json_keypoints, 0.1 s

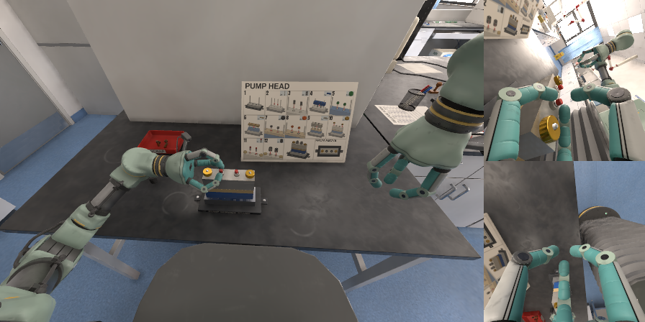R 346 -289 1039, 0 0 -100, -77 64 0, 21, tips 0 -18 147, 16 10 146, -16 9 147. L 427 74 975, -1 -100 -1, -1 -1 100, 23, tips 0 19 132, 17 -10 132, -17 -9 132. Base. Head 3 45. Camera 106 4 1332, 70 4 -71, 5 -100 0
{"right": {"points": [345.6, -289.0, 1159.2, 361.2, -302.4, 1039.2, 330.1, -276.2, 1039.2], "thumb": [0.0, -18.2, 146.9], "index": [16.1, 9.6, 146.4], "middle": [-15.9, 8.7, 146.5]}, "left": {"points": [427.7, 193.7, 976.0, 426.5, 73.5, 995.9, 426.8, 74.0, 953.4], "thumb": [0.0, 19.1, 132.0], "index": [17.2, -9.7, 132.3], "middle": [-16.5, -9.2, 132.4]}, "base": [0.0, 0.0, 0.000], "head": [0.053, 0.785]}

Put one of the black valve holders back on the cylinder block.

{"right": {"points": [345.7, -289.0, 1159.2, 361.3, -302.5, 1039.2, 330.1, -276.2, 1039.2], "index": [16.3, 9.6, 146.4], "middle": [-15.9, 8.3, 146.1]}, "left": {"points": [427.8, 193.4, 977.8, 426.6, 73.2, 998.0, 426.9, 73.7, 954.9], "index": [17.7, -10.2, 132.3], "middle": [-16.8, -9.5, 132.3]}, "base": [-0.1, 0.0, 0.000]}
